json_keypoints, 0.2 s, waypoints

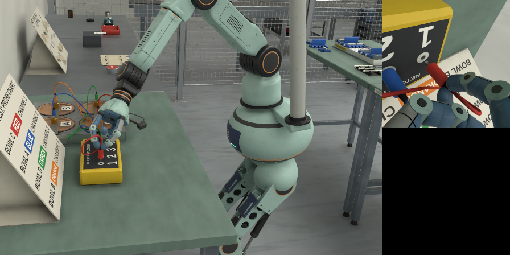R 579 343 104, 42 66 -62, 27 56 78, 15, tips 0 29 101, 9 4 144, -8 3 144. Base. Camera 641 1574 689, -24 -89 -39, -97 24 5
{"arm": {"points": [528.3, 263.2, 178.0, 574.0, 332.9, 89.9, 583.4, 352.6, 117.4], "thumb": [0.0, 28.6, 100.8], "index": [8.8, 3.9, 143.8], "middle": [-7.8, 3.0, 144.1]}, "base": [0.0, 0.0, 0.000]}

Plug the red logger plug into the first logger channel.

{"arm": {"points": [529.3, 263.8, 167.4, 575.9, 337.1, 83.9, 581.5, 348.4, 99.4], "thumb": [0.0, 28.5, 100.8], "index": [-2.6, 3.7, 138.0], "middle": [4.8, 2.2, 137.5]}, "base": [0.2, -0.3, 0.000]}
